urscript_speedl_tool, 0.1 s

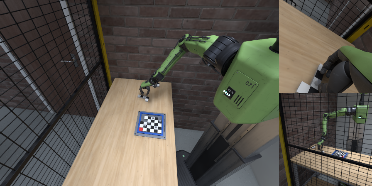R 47 743 810, 3 100 1, -93 3 36, 22, tips 15 28 124, 24 65 126, 6 65 125, -10 40 66. Base. Camera 803, 0 67 74, 100 0 0

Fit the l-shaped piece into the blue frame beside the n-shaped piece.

speedl(in_tool([0.012, 0.006, 0.085, -0.13, 0.12, -0.20]), a=5)
rq_move(215)
set_thumb([-0.001, 0.051, 0.000])
set_index([0.000, -0.061, 0.000])
set_middle([0.000, -0.041, 0.000])
set_ring([0.000, 0.000, 0.000])
set_base([0.000, 0.000, 0.00])
